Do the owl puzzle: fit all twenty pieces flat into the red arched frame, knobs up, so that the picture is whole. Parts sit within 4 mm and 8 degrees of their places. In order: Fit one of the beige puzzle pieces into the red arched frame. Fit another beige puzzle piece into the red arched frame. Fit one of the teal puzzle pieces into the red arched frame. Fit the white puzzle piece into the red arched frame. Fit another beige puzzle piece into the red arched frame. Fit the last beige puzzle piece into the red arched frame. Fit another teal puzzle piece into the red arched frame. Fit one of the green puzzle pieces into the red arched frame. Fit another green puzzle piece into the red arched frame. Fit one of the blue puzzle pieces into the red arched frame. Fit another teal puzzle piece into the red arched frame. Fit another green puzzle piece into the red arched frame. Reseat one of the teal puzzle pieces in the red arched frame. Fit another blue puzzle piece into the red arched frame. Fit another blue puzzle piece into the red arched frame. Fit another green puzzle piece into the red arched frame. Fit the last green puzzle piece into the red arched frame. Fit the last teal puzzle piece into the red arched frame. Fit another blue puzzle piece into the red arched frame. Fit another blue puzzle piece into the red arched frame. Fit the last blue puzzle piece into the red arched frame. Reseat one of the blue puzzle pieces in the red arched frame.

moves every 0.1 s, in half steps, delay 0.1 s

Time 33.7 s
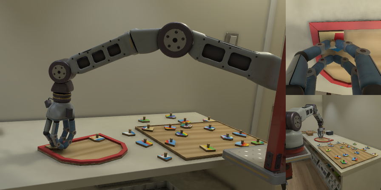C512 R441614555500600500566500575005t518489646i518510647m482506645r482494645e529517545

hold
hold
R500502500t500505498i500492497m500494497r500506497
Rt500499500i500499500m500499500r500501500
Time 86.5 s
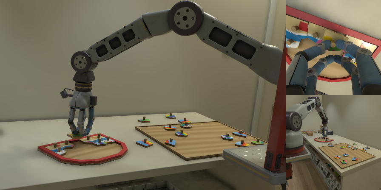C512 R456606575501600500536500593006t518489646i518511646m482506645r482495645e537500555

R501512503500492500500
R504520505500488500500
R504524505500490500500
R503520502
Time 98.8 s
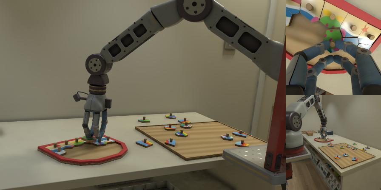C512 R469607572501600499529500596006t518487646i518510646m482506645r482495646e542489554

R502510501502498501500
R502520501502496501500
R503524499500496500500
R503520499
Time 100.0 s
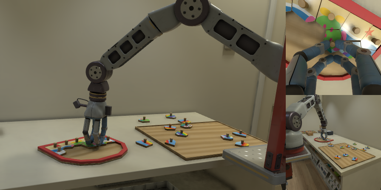C512 R469613572500600500527500596006t518487646i518510646m482506645r482495646e541492555

Rt500501500i500499500m500499500r500501500
R498502499t500499500i500501500m500501500r500499500
hold
R500502500t500499499i500501499m500501499r500499499
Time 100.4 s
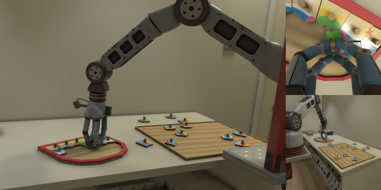C512 R469614572500600500527500596010t518486646i518512646m482507646r482493646e540493555

R500498500t500499500
R500484500t500495500i500505500m500505500r500495500
R504466500t500491501i500509501m500512501r500488501
R523454504m500513501r500487501
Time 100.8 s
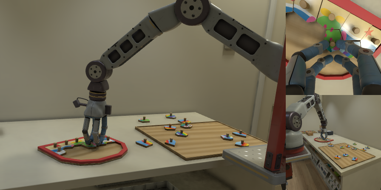C512 R469610572500600500527500596018t518481646i518516646m482512646r482489646e542490554

R547456511
R577470522500502500500t500499500i500503500
R602492528500504500500t500501500r500497500
R624504534
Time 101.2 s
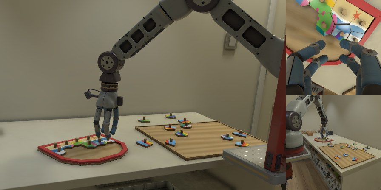C512 R484604576500600500528500596028t518477647i518521647m482521646r482479646e551478556

R635506538501504498500m500501500r500499500
R639500540
R637496539498504499500
R637498539498504499500
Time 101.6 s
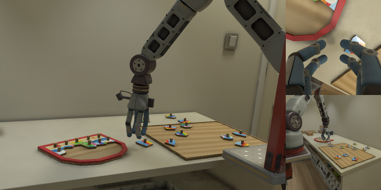C512 R512605584500600500530500595028t518478647i518522647m482522646r482478646e564466562

R639502540
R637504539501502498500
R639504540501504498500
R641502541501504498500
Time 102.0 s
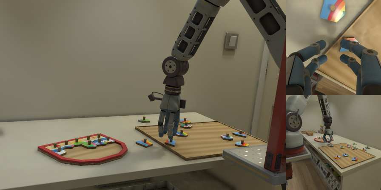C512 R541605592499600500533501595028t518478647i518522647m482522646r482478646e578459568

R641502541501504498500
R638500542
R634498540499504497500
R633496542
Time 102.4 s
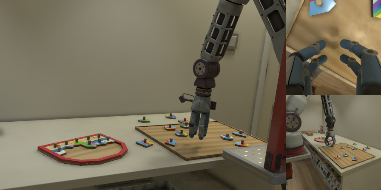C512 R570605601500600499535501594028t518478647i518522647m482522646r482478646e593455575

R632498543501504498500
R633498542
R630498540501504498500
R616502536
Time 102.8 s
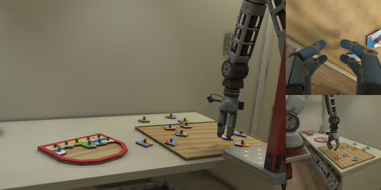C512 R595605608500600500537500593028t518478647i518522647m482522646r482478646e606453581

R597506532501502498500
R571506526501502498500
R548504521
R523502511
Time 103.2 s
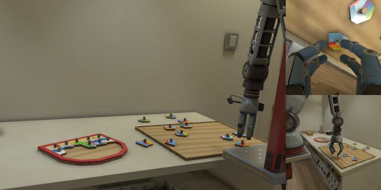C512 R613606613500600500539500592028t518478647i518522647m482522646r482478646e619453586

R509502505
hold
hold
R500514500t500502500i500498500m500499500r500501500
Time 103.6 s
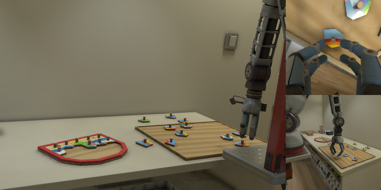C512 R615606614500600500539500592028t518478647i518522647m482522646r482478646e620453587

R500530500t500505500i500495500m500496500r500505500
R500534500t500505500
R502526501t500505500i500495500m500496500r500505500
R502516501t500505500i500495500m500496500r500505500
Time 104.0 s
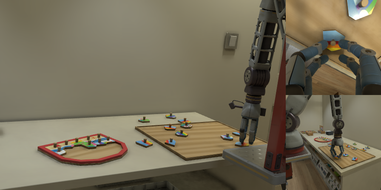C512 R615612615500600500539500592018t518483647i518517647m482519646r482482647e619457593

R500510500t500505500i500495500m500496500r500505500
Rt500505500i500495500m500496500r500505500
R500502500t500505500i500495500m500496500r500505500
Rt500501500i500499500m500496500r500505500
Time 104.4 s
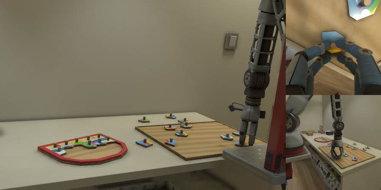C512 R615613615500600500539500592009t518488647i518513647m482514646r482488647e619458594

Rm500496500r500505500
Ri500500499m500495500r500505500
Rm500495500r500505500
Rm500495500
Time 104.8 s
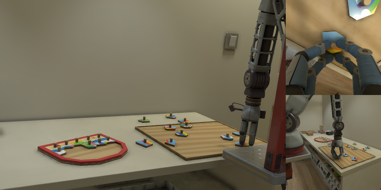C512 R615613615500600500539500592010t518488647i518514647m482509647r482493647e619459594

R500496500m500495500
R498482499t500504498i500495498m500496498r500504498
R495466497t500508497i500490496m500492495r500510495
R479456492500494500500t500506498i500492497m500495496r500508496
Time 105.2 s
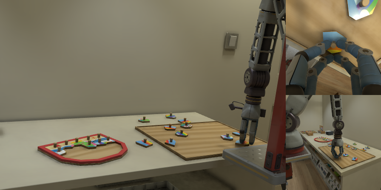C512 R615610614500600500539500592007t518489646i518513646m482507646r482495647e620456590

R457458486500486500500
R428474476500476500500m500494498
R406490470498470499500
R385498462498464499500t500505498i500491497m500492497r500508497
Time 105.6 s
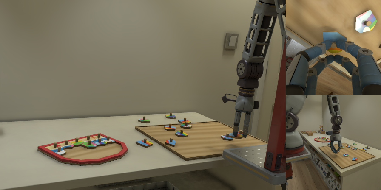C512 R604604611501600500527500596007t518490647i518513646m482508646r482495646e615452583

R375498456499460502500t500506497i500490496m500491496r500509496
R372502453499460502500t500508497i500488496m500490496r500511495
R375504456499460502500t500509496i500487495m500488495r500512494
R373504455499460502500i500486494m500487494r500513493
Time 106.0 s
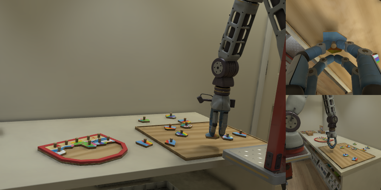C512 R576604601501600500496500600006t518490646i518512646m482507646r482496646e596453575

R371500454499458502500t500510496i500485494m500486494r500514493
R371502452499458502500
R369506451499460502500
R368504448499460502500
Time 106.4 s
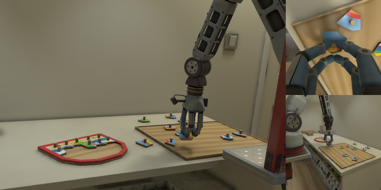C512 R549604591501600501467500594006t518490646i518512646m482507646r482496646e581457567

R369498446499458502500
R372496445499458502500
R372500445499460502500
R373502444499460502500
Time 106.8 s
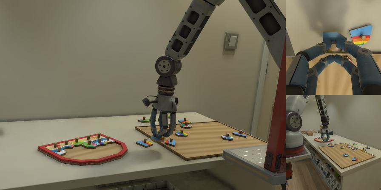C512 R522604580501600501440500580006t518490646i518512646m482507646r482496646e568463559

R374502442499460502500
R376502443499460502500
R376500446499458502500
R375498445499458502500
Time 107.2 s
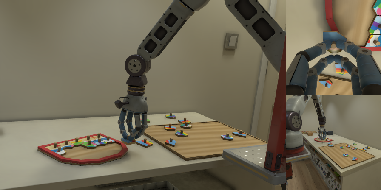C512 R495604568501600501419500559006t518490646i518512646m482507646r482496646e556472552

R374498442499460502500
R375502440499460502500
R381504442500460500500
R394510447500464500500
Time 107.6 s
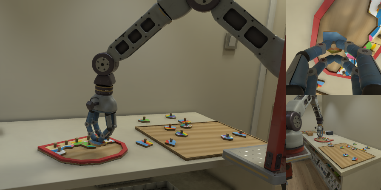C512 R472604558501600500407501536006t518490646i518512646m482507646r482496646e546481547

R411516454499470502500
R433514468499478502500
R457508479499484502500
R481504489
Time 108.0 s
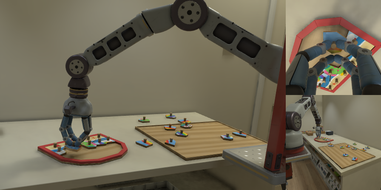C512 R454607549501600500401501516006t518490646i518512646m482507646r482496646e536498541

hold
R500500500
hold
R500502500
R500512500500496500500
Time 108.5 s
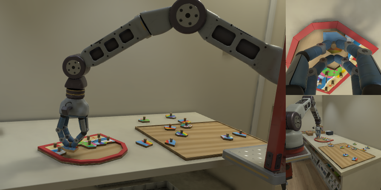C512 R454607548500600500401500515006t518490646i518512646m482507646r482496646e535498541

R499522497500492500500
R500522500
R500518500500496500500
R501514503
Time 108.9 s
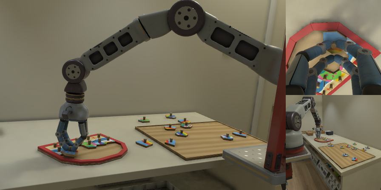C512 R454611548500600500401500511006t518490646i518512646m482507646r482496646e534500541

R500512500
R498508499
R495508497
hold
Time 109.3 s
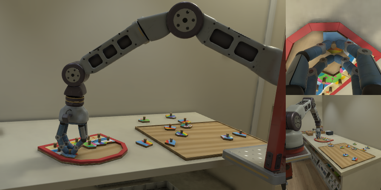C512 R453613548501600500401500511006t518490646i518512646m482507646r482496646e533502541

hold
hold
R500502500t500505498i500493497m500493497r500507497
Rt500501500i500499500m500499500r500501500
Rt500499500i500501500m500501500r500499500
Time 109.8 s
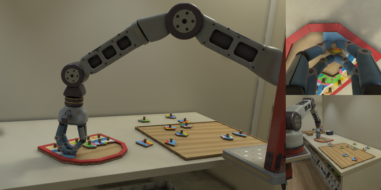C512 R453614548500600500401500511006t518490647i518512646m482507646r482496646e533502541

hold
Rt500499499i500500499m500501499r500499499
R500498500t500499500i500501500
R500484500t500495500i500505500m500505500r500495500
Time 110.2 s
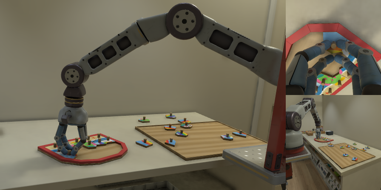C512 R453614548500600500401500511010t518488646i518514646m482509646r482494646e533502541

R503466502t500491500i500509500m500510500r500488500
R519454511500498500500t500490500i500510500m500512501r500485501
R541454524500496500500t500494500i500506500
R564468540500492500500i500502500
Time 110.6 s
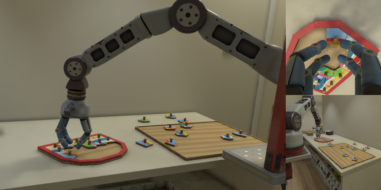C512 R457606551500600500400500509029t518478647i518523646m482520647r482481647e537494542

R582484553500490500500i500499500
R600498566500488500500
R612500571501486498500
R615506573501484498500
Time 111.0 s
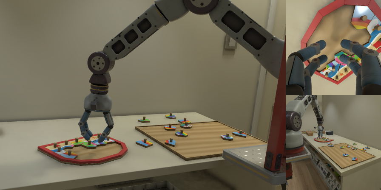C512 R477604563500600500400500501028t518478647i518522646m482521647r482478647e548480549

R613506572501486498500
R613504572500486500500
R613500569500486500500
R614498570501486498500
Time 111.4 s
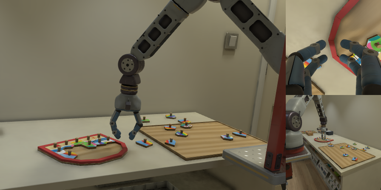C512 R498605576499600500400499491028t518478647i518522646m482521647r482478647e556472555

R613496572499486497500
R611494575499486497500
R609494576501486498500
R611498575501486498500
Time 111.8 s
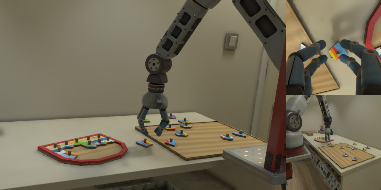C512 R524604593500600500402500480028t518478647i518522646m482521647r482478647e571463567

R613500572501486498500
R611502572501486498500
R606502572501484498500
R606504572501484498500
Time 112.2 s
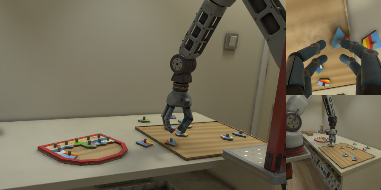C512 R548604608500600500405500469028t518478647i518522646m482521647r482478647e583460576

R607502570500486500500
R610500570500486500500
R612498571501486498500
R613500569501486498500
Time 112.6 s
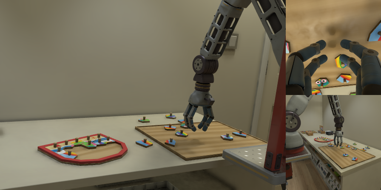C512 R571604623499600500409499460028t518478647i518522646m482521647r482478647e596459585

R610504570501486498500
R601504562501488498500
R586506551501490498500
R564504538501492498500
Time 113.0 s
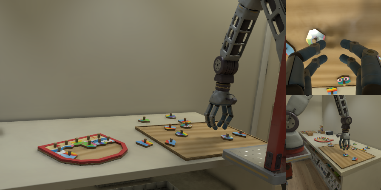C512 R592605635499600500412499452028t518478647i518522646m482521647r482478647e608460593

R542504527501494498500
R521502512
R507500504
hold
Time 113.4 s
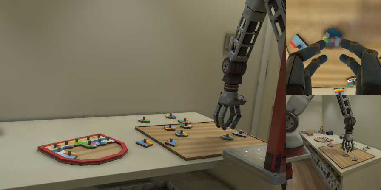C512 R598605639500600500414500449028t518478647i518522646m482521647r482478647e611460595

R500500500
R500504500t500502500i500499500m500498500r500503500
R501516503t500505500i500495500m500495500r500506500
R501530503t500505500
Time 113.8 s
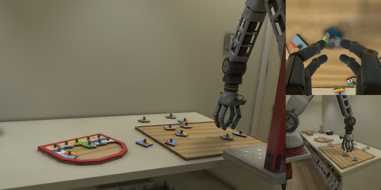C512 R598606639500600500414500449025t518480647i518521646m482520647r482480647e611461596

R501534503t500505500i500495500m500495500r500506500
R499526502t500505500i500495500m500495500r500506500
R499516502t500505500i500495500m500495500r500506500
R499510502t500505500i500495500m500494500r500506500
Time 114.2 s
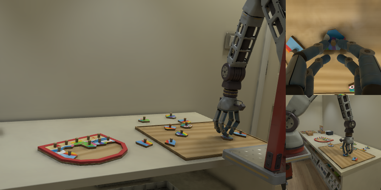C512 R598612640500600500414500449013t518486647i518515646m482514647r482487647e610465600

R500504500t500505500i500495500m500494500r500506500
Rt500501500i500499500m500494500r500506500
Rm500494500r500505500
Rt500504498i500496498m500497498r500503498
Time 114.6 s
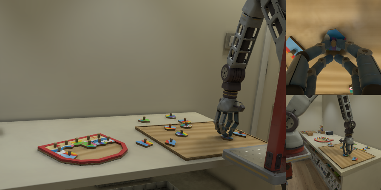C512 R598613640500600500414500449010t518488647i518514647m482508647r482493647e610465600

Rt500508497i500490496m500493496r500508495
Rt500511496i500485494m500488493r500513493
Rt500511495i500483493m500486493r500514493
R500498500
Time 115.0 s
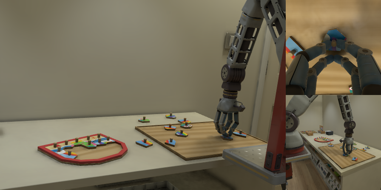C512 R598613640500600500414500449007t518490647i518513646m482506646r482495646e610465600

R499482502m500487494
R496466500
R480458491500508500500
R459464476500520500500
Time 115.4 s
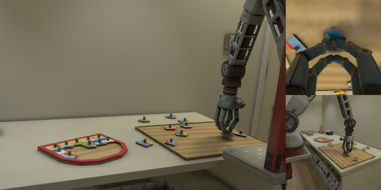C512 R596607639500600500413500451006t518490646i518513646m482506646r482495646e610462596

R431478459500534500500
R410494447500544500500
R390504438500552500500
R381504434499556502500
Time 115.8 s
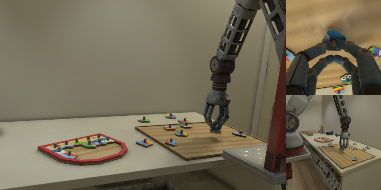C512 R579605629501600501402501479006t518490646i518512646m482506646r482495646e600459588

R380502432499558502500
R383496431499560502500
R383492426499560502500
R382492424499560502500
